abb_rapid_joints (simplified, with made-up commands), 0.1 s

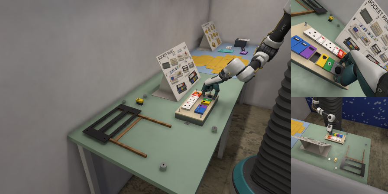R joints -19 21 105 -17 -79 85, 291 -431 53, 2 0 -100, 28 -96 0, 24, tips 13 20 124, 14 73 125, 7 45 63, -10 43 56, -22 41 51. Torso joints 454. Base. Camera 1183 75 599, -55 -68 -48, -76 65 -4
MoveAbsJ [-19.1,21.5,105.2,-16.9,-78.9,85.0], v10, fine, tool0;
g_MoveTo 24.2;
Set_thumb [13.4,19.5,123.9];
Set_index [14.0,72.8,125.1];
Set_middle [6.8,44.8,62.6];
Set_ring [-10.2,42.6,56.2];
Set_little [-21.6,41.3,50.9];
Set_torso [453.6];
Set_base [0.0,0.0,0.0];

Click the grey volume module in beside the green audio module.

MoveAbsJ [-19.0,21.4,104.8,-17.0,-78.5,85.1], v20, fine, tool0;
g_MoveTo 8.9;
Set_thumb [16.4,48.5,115.1];
Set_index [18.7,43.3,116.1];
Set_middle [6.7,44.8,62.5];
Set_ring [-10.3,42.8,56.1];
Set_little [-21.0,40.9,51.7];
Set_base [-0.1,0.2,0.0];
